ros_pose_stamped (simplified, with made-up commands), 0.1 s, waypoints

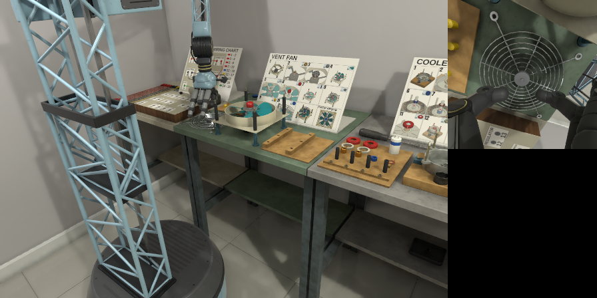R 458 -10 862, -1 0 -100, -96 -27 1, 46, tips 0 -36 158, 30 125 157, 0 33 160, -30 125 156. Camera -541 -924 1322, 68 58 -45, 61 -79 -8
pose: {position: {x: 0.4577, y: -0.0099, z: 0.8618}, orientation: {x: 0.796, y: -0.606, z: -0.006, w: 0.002}}
gripper: {position: 0.0459}
thumb: {thumb_x: 0.0000, thumb_y: -0.0359, thumb_z: 0.1582}
index: {index_x: 0.0303, index_y: 0.1247, index_z: 0.1568}
middle: {middle_x: 0.0000, middle_y: 0.0333, middle_z: 0.1602}
ring: {ring_x: -0.0303, ring_y: 0.1251, ring_z: 0.1565}

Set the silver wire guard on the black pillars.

pose: {position: {x: 0.4578, y: -0.0109, z: 0.8346}, orientation: {x: 0.796, y: -0.605, z: -0.003, w: 0.002}}
gripper: {position: 0.0468}
thumb: {thumb_x: 0.0000, thumb_y: -0.0368, thumb_z: 0.1592}
index: {index_x: 0.0303, index_y: 0.1243, index_z: 0.1566}
middle: {middle_x: 0.0000, middle_y: 0.0334, middle_z: 0.1601}
ring: {ring_x: -0.0303, ring_y: 0.1254, ring_z: 0.1561}
